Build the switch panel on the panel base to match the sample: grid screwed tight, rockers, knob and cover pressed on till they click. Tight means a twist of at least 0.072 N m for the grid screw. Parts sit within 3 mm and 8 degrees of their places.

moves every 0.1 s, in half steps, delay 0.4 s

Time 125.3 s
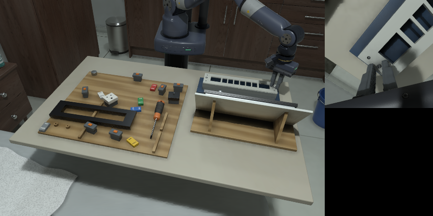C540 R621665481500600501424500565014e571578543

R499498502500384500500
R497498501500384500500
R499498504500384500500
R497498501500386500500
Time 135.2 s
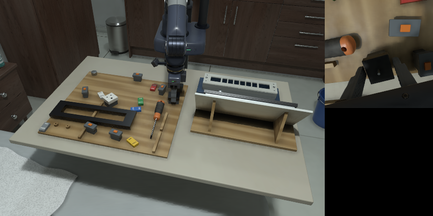C540 R512670470500600500510500600044e516559536

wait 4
R499468502
R503436503
R515410510498504499500
R532408521500508500500
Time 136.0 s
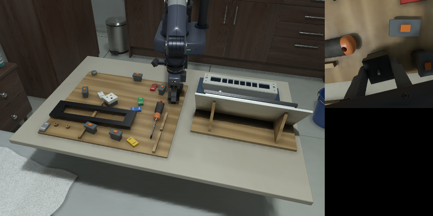C540 R512670470500600500510500600043e516559536

R561434537500510500500
R588466550501510498500
R598490556501508498500
R600498557501508498500
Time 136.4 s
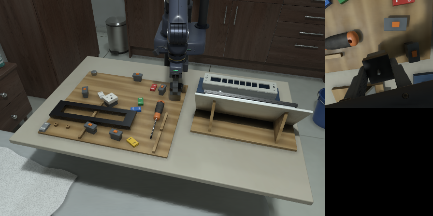C540 R514656472500600499512501599043e516553541

R600502557501508498500
R602504558500508500500
R596506557500508500500
R585508551501508498500
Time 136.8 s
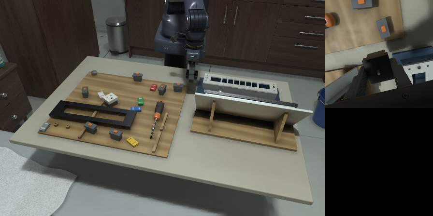C540 R535650483500600500519500598043e526544552

R557520536
R528530517
R509524506
R502506501
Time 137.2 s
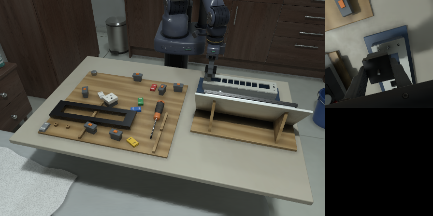C540 R554651494500600499524501597043e533541557

hold
hold
R497510503
R497520503499500502500
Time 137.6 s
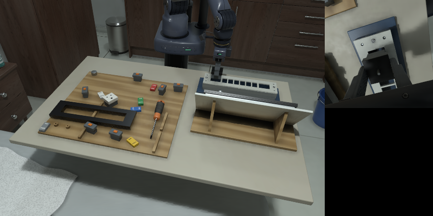C540 R560656497501600500526500597043e537543557

R497522501
R499520502
hold
hold
hold
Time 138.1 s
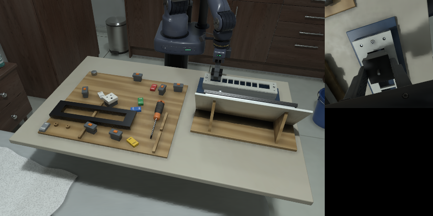C540 R560659497500600500526500597043e538544555

R497516501
R497532501500500500514
R497526501500500500510
R499506502
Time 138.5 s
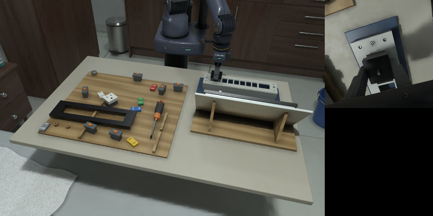C540 R560661497500600500526501597043e539544554

hold
hold
hold
R499474504500492500500
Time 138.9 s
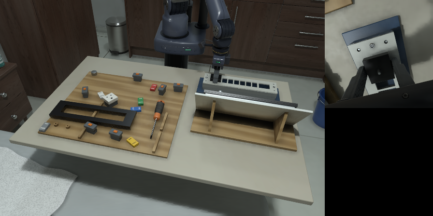C540 R560665497500600500526500597053e539546552

R497444503500482500500
R489432500498460499500
R477442497500438500503
R460456493500426500500
R445472491500424500500
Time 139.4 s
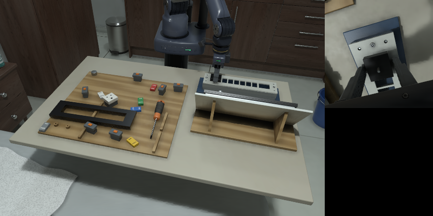C540 R560662497500600500521500598053e539546553

R431488490500426500500
R422500486499426502500
R417504486499424502500
R416506488500424500500
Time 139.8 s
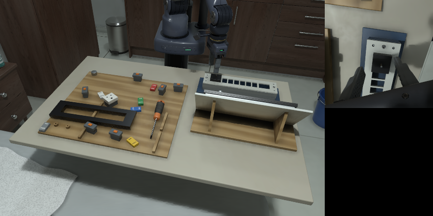C540 R554651496500600500476501597056e534540559

R416506488500426500500
R417506486499426502500
R427516488499432502500
R441528492501442503500
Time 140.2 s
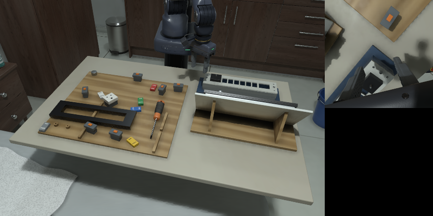C540 R535651493501600499424501565056e526540558

R465536495499466502500
R484536498499486502500
R493522502500498500500
hold
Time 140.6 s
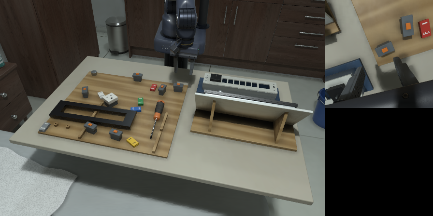C540 R521654490501600500403501525056e520541556

hold
hold
hold
hold
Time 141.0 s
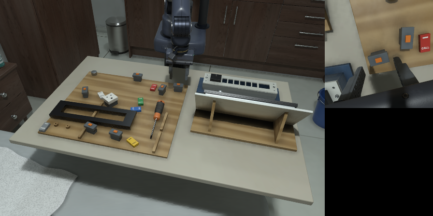C540 R517660490500600500401500515056e518544551

R502500501
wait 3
R499522502
R499544502
R500550500
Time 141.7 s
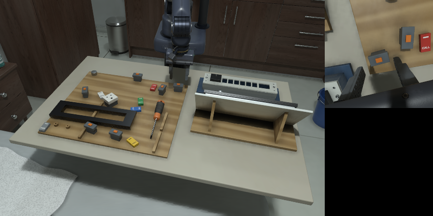C540 R518660490500600500401500515056e518544551

R500540500
R499522502
hold
hold
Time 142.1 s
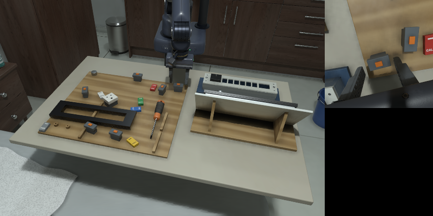C540 R518666490500600500401500515056e518546548

R499498502500502500460
R499498502500502500460
R499498502500500500460
R499498502500500500460
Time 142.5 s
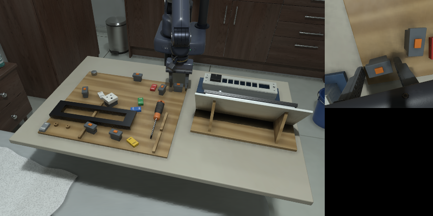C540 R518670489500600500401500515056e518549545

R499500502500500500490
R499500502500500500490
R499498502500500500490
hold
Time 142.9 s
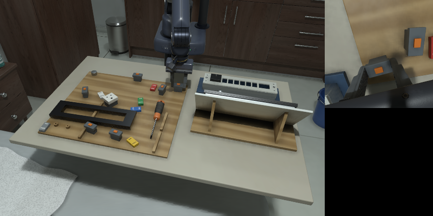C540 R518670490500600500401500516043e518549545

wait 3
R500468500500498500500
R502434501500492500500
R519410501498472499500
R543408500500448500500
R576436498499440502500
R602468498500440500500
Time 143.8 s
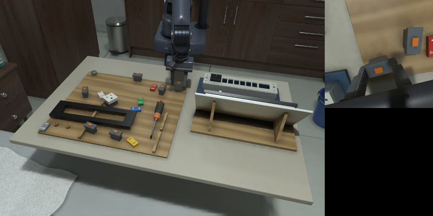C540 R518666489500600500401500514043e519548547

R617490499500444500500
R619498498500446500500
R619502498500448500500
R617502497501450498500
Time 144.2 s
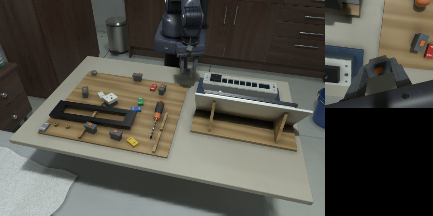C540 R530650489500600499402499478043e522541556

R617502497501448498500
R619502498500448500500
R617502497500448500500
R615504496501448498500
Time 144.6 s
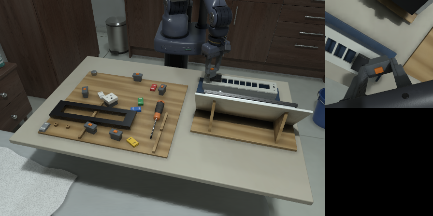C540 R556650488499600500419499442043e534543555

R613506498501450498500
R601508499498454499500
R569520499498468499500
R536530501501484498500
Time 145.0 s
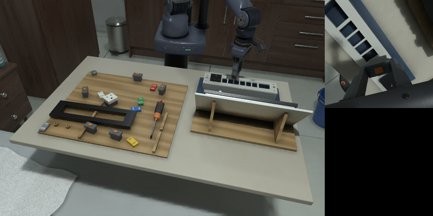C540 R582651487499600500448500415043e546549552

R513522501
hold
hold
hold
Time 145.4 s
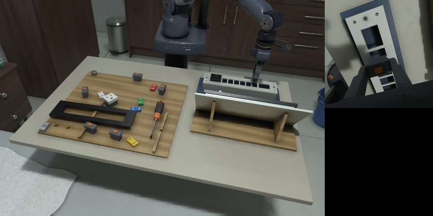C540 R601655486499600500475500403043e559559549

hold
hold
R497498501
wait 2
R496508500
R496516499
R498520499
R499518502
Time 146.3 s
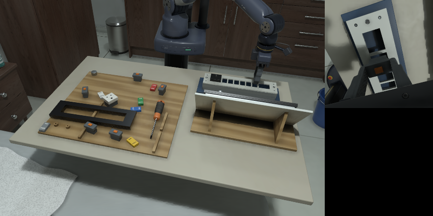C540 R601656486500600500475500403043e559559548

R499512504
hold
hold
R497498501
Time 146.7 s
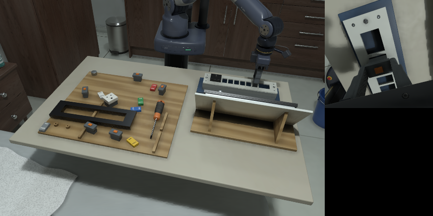C540 R601659486500600500475500403043e559561547

R497500501
R497516501
R497530501499500502515
R497522501499500502510
hold
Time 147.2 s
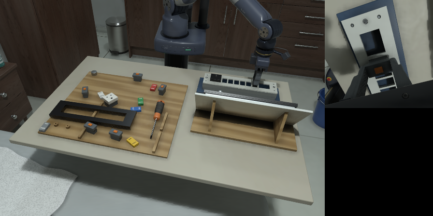C540 R601661486500600500475500403043e560561547

hold
hold
hold
R497464503498506499500
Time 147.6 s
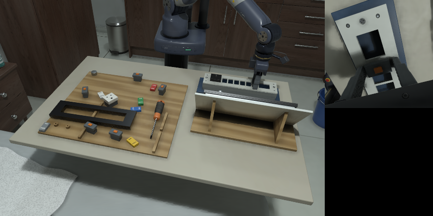C540 R601665486499600500475500403053e561563546

R490430504498512499503
R458420509500526500500
R421434516500540500500
R395462521500542500500
R381486524500540500500
R375500523500538500500
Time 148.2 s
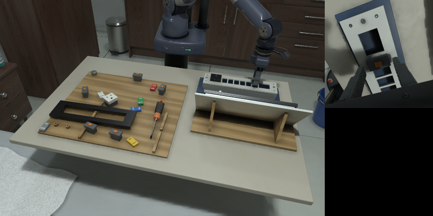C540 R600658486500600499471499404055e559559548

R375500523500536500500
R376502524500536500500
R376502524500536500500
R376500524500536500500
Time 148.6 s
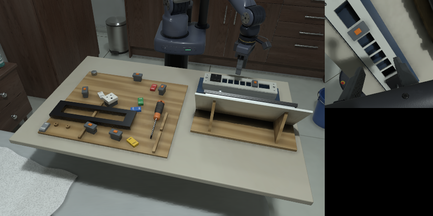C540 R580650490500600500444499417056e546547554

R376500524500536500500
R376502524502538501500
R377502522502538501500
R375502523499536502500
